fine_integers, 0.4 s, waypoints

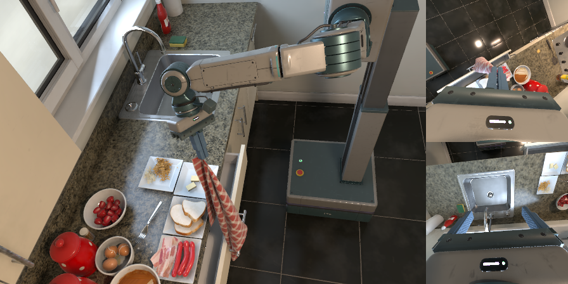R 723 44 1530, 0 0 -100, 0 100 0, 110. L 453 726 1440, -22 41 -88, 55 80 23, 1. Camera 209 1201 2176, 24 -56 -80, -97 -20 -15
72333,4402,153010,-3,-31386,37,11000,45281,72597,144033,-7516,-26564,-4882,146

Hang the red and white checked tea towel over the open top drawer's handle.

72286,4371,153001,-8,-31406,16,11000,45334,72490,143440,-7597,-26438,-4880,0
